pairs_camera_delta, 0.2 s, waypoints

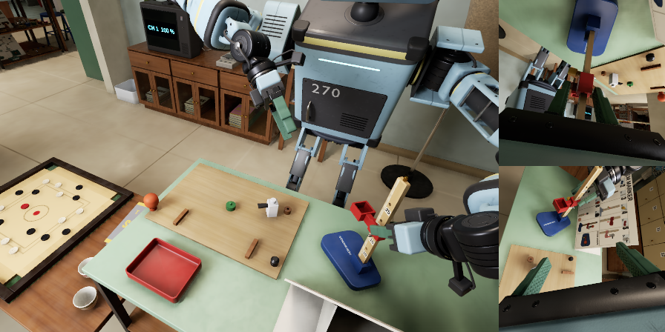R 86 -78 599, 40 92 -5, -8 -2 -100, 110. L 289 133 571, -21 13 97, -97 10 -22, 38. Base. Camera 638, 4 -77 -63

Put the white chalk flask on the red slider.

R: position x=+0 y=+0 z=+0 | L: position x=+2 y=-2 z=-32 rotation rx=-2.1 ry=-0.2 rz=+0.8 | base forward=+0 left=+0 turn_left=+0.0
